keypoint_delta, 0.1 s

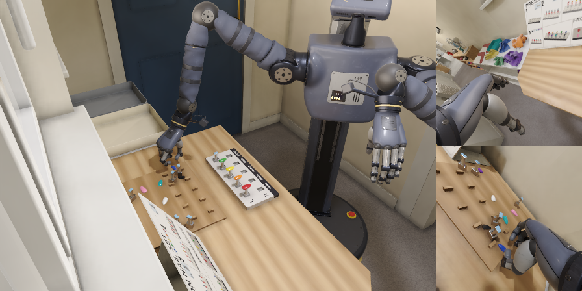R -186 840 1037, -1 100 -1, -66 -2 -76, 10, tips 17 29 107, 17 66 108, 6 43 74, -10 40 66, -22 39 59. L 391 597 720, 0 100 0, 18 0 98, 96, tips 15 12 123, 21 -106 124, 4 -106 125, -13 -107 122, -28 -104 102. Base. Camera 873, -1 59 81, 100 2 0

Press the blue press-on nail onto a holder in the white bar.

R499524501503501501497500495t500499500i500500500m500500500r500500499l500500500 L500500500 B500500500
